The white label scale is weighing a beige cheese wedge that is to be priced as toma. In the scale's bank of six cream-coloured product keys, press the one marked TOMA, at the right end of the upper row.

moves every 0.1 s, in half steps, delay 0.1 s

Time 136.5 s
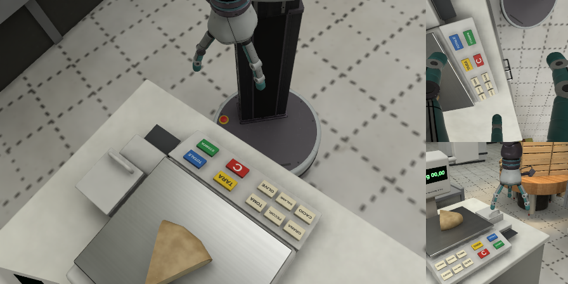C564 R499622344500600500599500510119t500431623i559534623m441534623e515526384

hold
R498500500t500506503i497498501m503498501
Rt500531508i486492506m514492506
Rt500557506i469482508m531482508
Rt500575491i461477506m539477506
Rt500565479i464479501m536479501
Rt500538482i478487499m522487499
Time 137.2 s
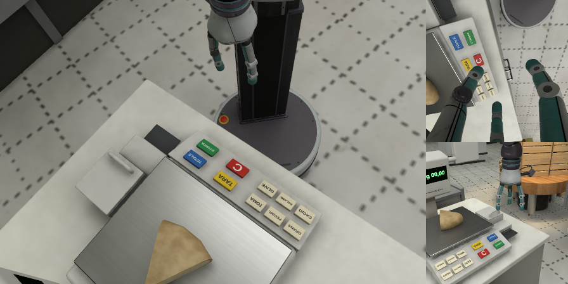C564 R499622344500600500599500510048t500487630i534520631m466520631e515526384

Ri496498500m504498500
Rt500504497i499499499m501499499
Rt500498501i496498493m504498493
Rt500485508i492495478m508495478
Rt500477511i499499466m501499466
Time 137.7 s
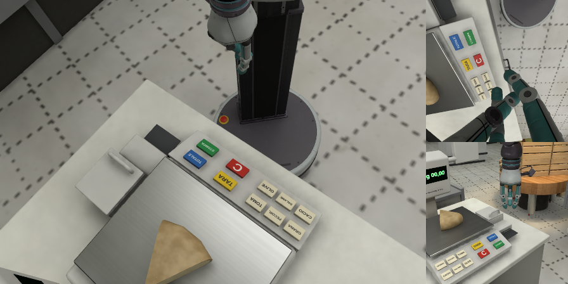C564 R499622344500600500599500510023t500524613i513508629m487508629e515526384

Rt500481508i504503471m496503471
Rt500485507i505503479m495503479
Rt500491505i501500490m499500490
Rt500495502i502501497m498501497
Ri501501498m499501498
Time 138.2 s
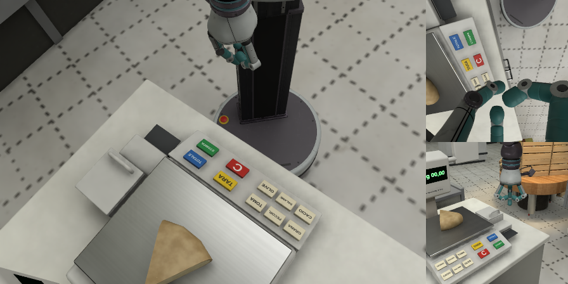C564 R499622344500600500599500510009t500504621i512507593m488507593e515526384

R502510488498500500500
R509526467496500501500
R514544444491500503500
R519560426487500504500
R522570418487500504500
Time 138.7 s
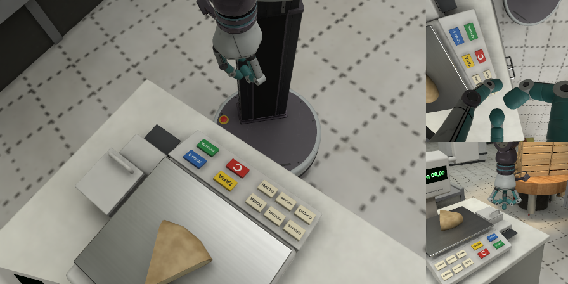C564 R501627337499600497599501510008t500501623i514508591m486508591e515530377

R520570418486500502500
R518570422486500502500
R515572425484500502500
R513578429484500502500
R512582433484500502500
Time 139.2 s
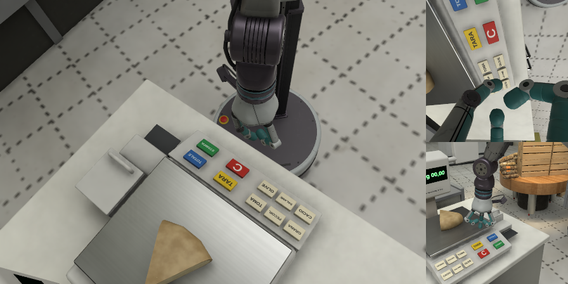C564 R506647315497599485599505510008t500501623i514508591m486508591e515545359

R509582441486500502500
R501580450486500502500
R495568463488500502500
R493554477490500502500
R492540487
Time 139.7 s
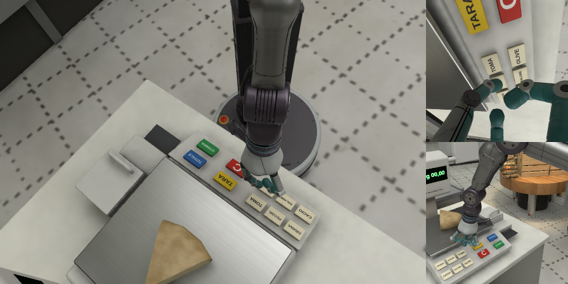C564 R507668300495597474599507510008t500501623i514508591m486508591e516565347

R493528491496500501500
R495516495
hold
hold
hold
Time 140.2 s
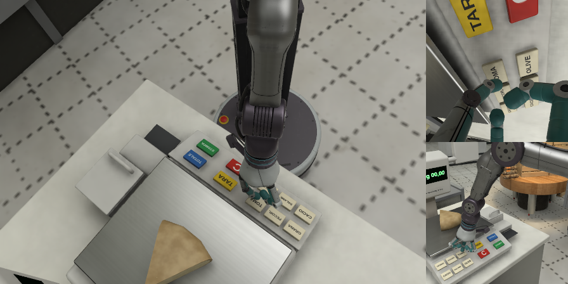C564 R506675297495596471599508509008t500501623i514508591m486508591e515572345

hold
hold
R497498504
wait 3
R498502502
R496506499
R494508499
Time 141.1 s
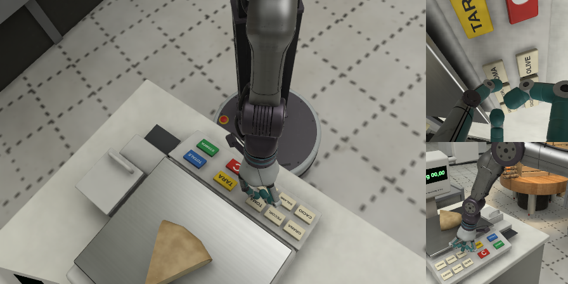C564 R506675298495596471599508509008t500501623i514508591m486508591e515572345

R494508499
R496510499
R496510497
R496510497
R496508499
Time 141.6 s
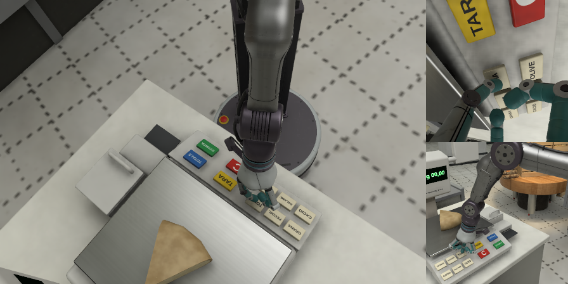C564 R505678297494596471599509509008t500501623i514508591m486508591e514575344

R496508499
R496508499t500499500
R498510500
R500498502t500498501
R500496502
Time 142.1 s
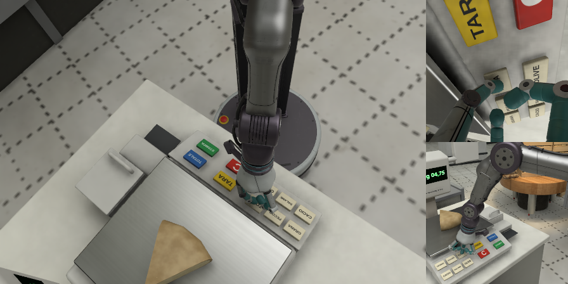C564 R505680296494596471599509509009t500503621i514508591m486508591e514578344

Rt500496503
hold
Rt500496503
hold
R500498502t500496502
R505480509t500496502
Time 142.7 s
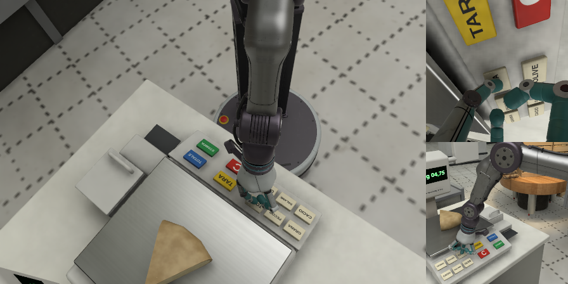C564 R505679296494596471599509509008t500501623i514508591m486508591e514577344

R510456516
R514428526t500499500
R517406537t500502499
R516400543
R514406544t500502499
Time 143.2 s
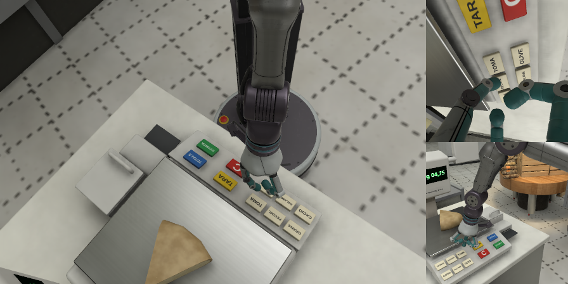C564 R508665301495595471599508509009t500498624i514508591m486508591e516562348

R510426540502500498500
R505450531
R502474516
R499492506500500500500
hold
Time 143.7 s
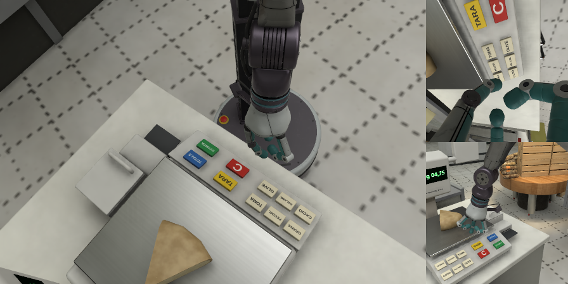C564 R510648310495596471599508509008t500500623i514508591m486508591e518546358

hold
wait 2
Rt500497501i501500503m499500503
Rt500482505i506504516m494504516
Rt500458506i522513530m478513530
Rt500446501i539522528m461522528
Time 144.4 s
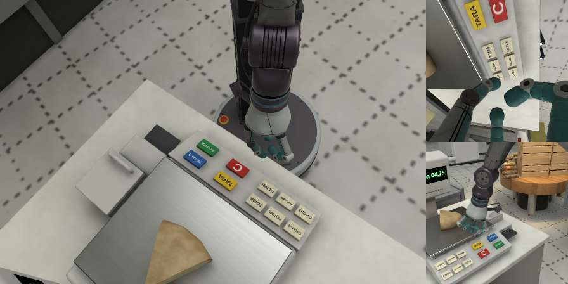C564 R510648310495596471599508509013t500495625i515509596m485509596e518546358

Rt500452495i536521515m464521515
Rt500470493i524514503m476514503
Ri512507499m488507499
hold
hold
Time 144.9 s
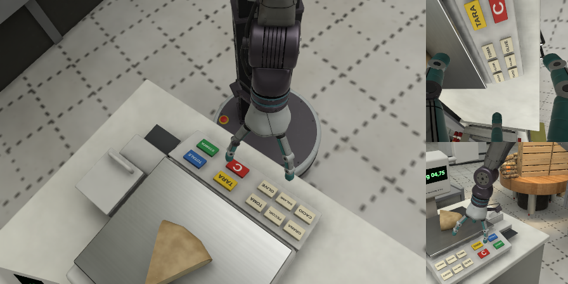C564 R510648310495596471599508509119t500433624i558533624m442533624e518546358

hold
hold
hold
hold
hold
